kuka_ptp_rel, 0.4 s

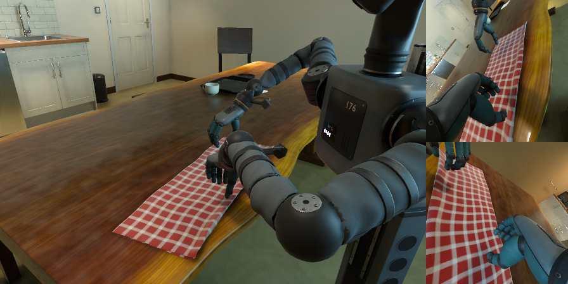R joints 61 123 -92 125 -71 20 148, 277 -393 838, 7 -1 -100, 96 28 7, 42, tips 15 19 124, 21 75 126, 4 75 125, -12 76 122, -28 78 110. L joints 77 20 -92 110 73 -46 0, 329 -120 839, 5 -10 -99, 1 100 -10, 42, tips 15 -18 125, 21 -75 126, 4 -75 125, -12 -76 122, -28 -77 109. Torso joints 656. Camera 484 502 1277, -17 -89 -43, -99 17 3

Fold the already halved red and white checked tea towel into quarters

R: PTP_REL {A1 1.16, A2 -14.96, A3 6.77, A4 -9.58, A5 3.09, A6 11.82, A7 -7.26}
R: GRIP(40.8)
R: SET_little({little_x -0.1, little_y -1.2, little_z 0.0})
L: PTP_REL {A1 0.19, A2 -11.74, A3 0.26, A4 -10.72, A5 12.82, A6 -3.87, A7 -17.33}
L: GRIP(40.1)
L: SET_thumb({thumb_x -0.1, thumb_y -1.2, thumb_z 0.0})
L: SET_index({index_x 0.0, index_y 1.2, index_z 0.0})
L: SET_middle({middle_x 0.0, middle_y 1.2, middle_z -0.1})
